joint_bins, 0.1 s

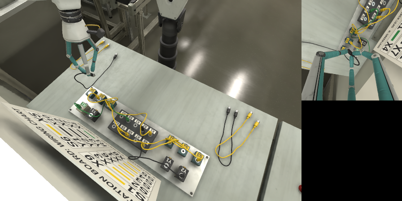R joints 118 44 -113 103 -84 74 -116, 553 -147 210, 25 1 -97, 96 -14 25, 14, tips 0 -22 199, 8 5 200, -9 5 200. Torso joints 387. Base. Camera 772 260 688, -40 -22 -89, -45 89 -2

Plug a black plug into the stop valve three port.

127 123 127 128 114 122 134 1 128 128 128 128 128 128 128 128 128 128 128 128 128
